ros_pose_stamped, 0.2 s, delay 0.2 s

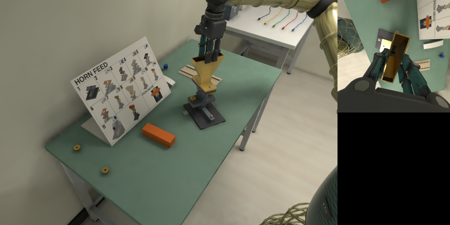R 574 -476 291, 0 0 -100, 56 -83 0, 35. Base. Camera 597 354 781, 11 -70 -70, -99 -17 1
pose: {position: {x: 0.5745, y: -0.4761, z: 0.2914}, orientation: {x: 0.956, y: 0.295, z: 0.000, w: 0.001}}
gripper: {position: 0.0349}
base: {forward: 0.0000, left: 0.0000, turn_left: 0.000}

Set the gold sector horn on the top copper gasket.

pose: {position: {x: 0.5745, y: -0.4759, z: 0.2909}, orientation: {x: 0.956, y: 0.295, z: 0.000, w: 0.000}}
gripper: {position: 0.0499}
